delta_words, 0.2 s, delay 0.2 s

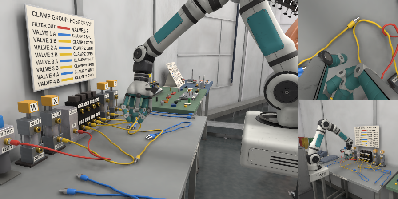R -49 265 842, -12 96 -27, -95 -3 31, 23, tips 0 -16 147, -20 7 93, 16 21 146, -10 13 146, 12 4 124. Base. Camera 393, 0 22 98, 100 -1 0

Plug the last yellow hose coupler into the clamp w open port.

R right 16 down 11 near 39 tipnear 7 ccw 14 tipleft 3 close 1t500500500i500500500m500500500r500500500l500500500 B500500500
